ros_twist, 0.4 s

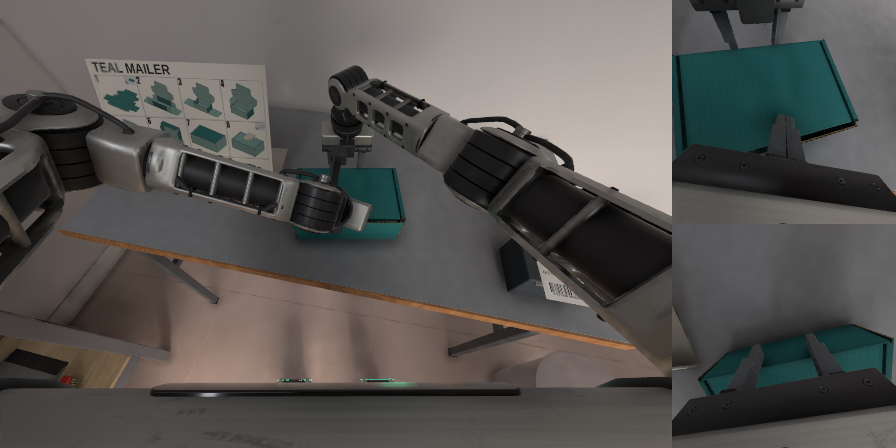R 588 -26 79, 11 -1 -99, -1 -100 1, 60. L 435 -32 100, 58 -28 -77, -43 -90 0, 0. Base. Head 0 56. Camera 111 0 520, 56 0 -83, 0 -100 0

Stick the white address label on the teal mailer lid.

right_twist: {linear: {x: -0.001, y: -0.008, z: 0.050}, angular: {x: 0.00, y: -0.07, z: 0.02}}
right_gripper: {position: 0.060}
left_twist: {linear: {x: 0.000, y: 0.004, z: 0.010}, angular: {x: 0.00, y: 0.02, z: 0.02}}
left_gripper: {position: 0.005}
cmd_vel: {linear: {x: 0.000, y: 0.000}, angular: {z: 0.000}}
head: {pan: 0.00, tilt: 0.00}
